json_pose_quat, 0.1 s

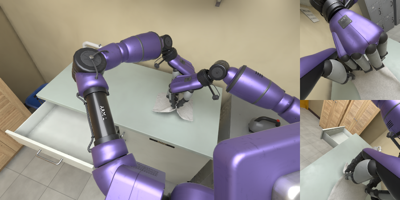R 670 325 1013, 0 1 -100, -10 99 1, 0, tips 26 71 219, 38 93 221, 7 88 220, -22 88 213, -49 91 191. L 816 335 1013, 1 -3 -100, -10 99 -3, 0, tips 26 -70 219, 37 -93 221, 7 -89 220, -22 -88 213, -48 -92 191. Camera 6 308 1807, 62 18 -77, 34 -94 6
{"right": {"position": [0.670, 0.325, 1.013], "rotation": [0.000, -0.051, 0.999, 0.004], "gripper": 0.000, "thumb": [0.026, 0.071, 0.219], "index": [0.038, 0.093, 0.221], "middle": [0.007, 0.088, 0.220], "ring": [-0.022, 0.088, 0.213], "little": [-0.049, 0.091, 0.191]}, "left": {"position": [0.816, 0.335, 1.013], "rotation": [0.004, -0.052, 0.999, -0.016], "gripper": 0.000, "thumb": [0.026, -0.070, 0.219], "index": [0.037, -0.093, 0.221], "middle": [0.007, -0.089, 0.220], "ring": [-0.022, -0.088, 0.213], "little": [-0.048, -0.092, 0.191]}}

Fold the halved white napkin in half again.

{"right": {"position": [0.665, 0.307, 1.045], "rotation": [0.001, -0.051, 0.999, -0.006], "thumb": [0.029, 0.100, 0.208], "index": [0.036, 0.076, 0.214], "middle": [0.008, 0.081, 0.216], "ring": [-0.022, 0.088, 0.212], "little": [-0.048, 0.092, 0.191]}, "left": {"position": [0.810, 0.317, 1.045], "rotation": [0.002, -0.052, 0.998, -0.022], "thumb": [0.029, -0.100, 0.208], "index": [0.035, -0.076, 0.214], "middle": [0.008, -0.081, 0.216], "little": [-0.048, -0.093, 0.191]}}
